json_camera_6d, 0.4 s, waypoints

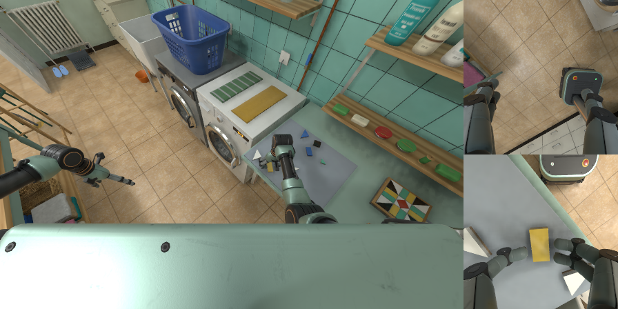R 212 65 858, 0 50 87, -100 2 -1, 36, tips 0 -27 130, 12 26 131, -12 26 131. L -510 124 671, 0 50 87, 100 0 0, 126, tips 0 75 145, 12 -74 147, -12 -74 147. Base. Camera 801, 0 -50 -87
{"right": {"position": [0.212, 0.065, 0.858], "rotation": [0.024, 0.865, -0.501, -1.000, 0.020, -0.014], "gripper": 0.036, "thumb": [0.000, -0.027, 0.130], "index": [0.012, 0.026, 0.131], "middle": [-0.012, 0.026, 0.131]}, "left": {"position": [-0.510, 0.124, 0.671], "rotation": [0.002, -0.866, 0.501, 1.000, 0.001, -0.002], "gripper": 0.126, "thumb": [0.000, 0.075, 0.145], "index": [0.012, -0.074, 0.147], "middle": [-0.012, -0.074, 0.147]}, "base": [0.000, 0.000, 0.000]}

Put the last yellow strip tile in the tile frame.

{"right": {"position": [0.212, 0.074, 0.874], "rotation": [0.052, 0.867, -0.496, -0.999, 0.045, -0.026], "gripper": 0.036, "thumb": [0.000, -0.027, 0.130], "index": [0.012, 0.026, 0.131], "middle": [-0.012, 0.026, 0.131]}, "left": {"position": [-0.511, 0.124, 0.671], "rotation": [0.002, -0.866, 0.501, 1.000, 0.001, -0.001], "gripper": 0.126, "thumb": [0.000, 0.075, 0.145], "index": [0.012, -0.074, 0.147], "middle": [-0.012, -0.074, 0.147]}, "base": [0.000, 0.000, 0.000]}
